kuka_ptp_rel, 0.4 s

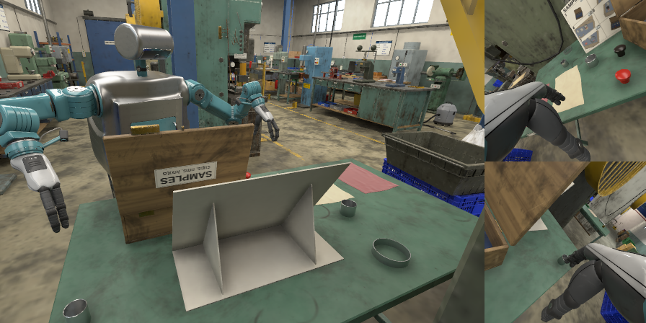R joints 86 86 -72 114 73 -62 32, 484 -422 157, 0 1 -100, 100 -1 0, 96, tips 15 -8 124, 21 102 125, 4 105 125. L joints -2 56 37 135 64 -96 21, 380 410 153, 0 0 -100, -100 0 0, 96, tips 15 12 123, 21 -106 124, 4 -106 125. Torso joints 280. Base. Camera 1135 -472 502, -66 65 -38, 69 72 2

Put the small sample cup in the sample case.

R: PTP_REL {A1 1.12, A2 -12.21, A3 -4.25, A4 -20.73, A5 0.91, A6 4.89, A7 -9.09}
R: GRIP(87.0)
R: SET_thumb({thumb_x 0.1, thumb_y 8.2, thumb_z 0.6})
R: SET_index({index_x -0.1, index_y -5.9, index_z 0.6})
R: SET_middle({middle_x 0.0, middle_y -5.6, middle_z 0.0})
L: PTP_REL {A1 -0.06, A2 -0.06, A3 -0.01, A4 0.01, A5 -0.06, A6 0.03, A7 -0.04}
